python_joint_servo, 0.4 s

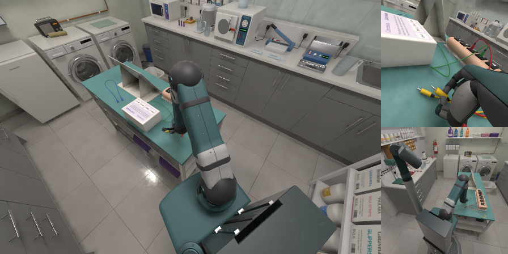R joints 8 43 129 -34 29, 545 -37 41, 18 27 -95, 86 -51 2, 0, tips 18 36 106, 18 57 108, 7 44 63. Torso joints 668. Base. Head -31 53. Camera 5 135 812, 52 -31 -80, -51 -86 0
arm.servo_j([0.138, 0.742, 2.254, -0.588, 0.507])
arm.gripper.move(0.000)
arm.move_thumb(0.018, 0.036, 0.106)
arm.move_index(0.018, 0.057, 0.108)
arm.move_middle(0.007, 0.044, 0.063)
torso.move(0.668)
base.move(0.000, 0.000, 0.000)
head.move(-0.537, 0.926)

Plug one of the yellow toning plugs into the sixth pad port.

arm.servo_j([0.117, 0.492, 2.316, -0.497, 0.249])
arm.move_thumb(0.019, 0.043, 0.102)
arm.move_index(0.020, 0.049, 0.104)
